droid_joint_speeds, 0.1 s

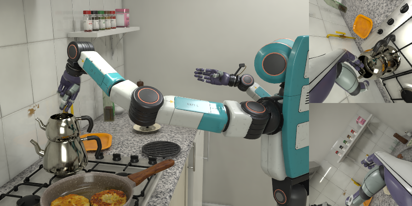R joints 50 32 -22 98 -81 36 -125, 612 -73 323, -5 98 17, 100 4 7, 93, tips 15 -10 122, 21 103 119, 4 105 123, -13 105 119, -28 101 98. L joints 115 69 -78 55 72 -92 -57, 497 673 287, -11 57 -82, -85 38 37, 38, tips 15 -21 122, 23 -75 123, 6 -74 123, -9 -32 79, -18 -32 70. Torso joints 382. Camera -703 993 616, 83 -49 -26, -51 -86 -1

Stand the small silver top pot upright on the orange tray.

[0.00, 0.00, 0.00, 0.01, 0.00, 0.00, 0.00, 0.00, 0.000, 0.000, 0.000, 0.000, 0.000, 0.000, 0.000, 0.000, 0.000, 0.000, 0.000, 0.000, 0.000, 0.000, 0.000, -0.03, 0.05, 0.01, 0.05, 0.01, 0.02, 0.00, 0.62, 0.000, -0.021, 0.000, 0.001, 0.038, 0.000, 0.000, 0.037, 0.004, 0.000, 0.000, 0.000, 0.000, 0.000, 0.000, 0.000]
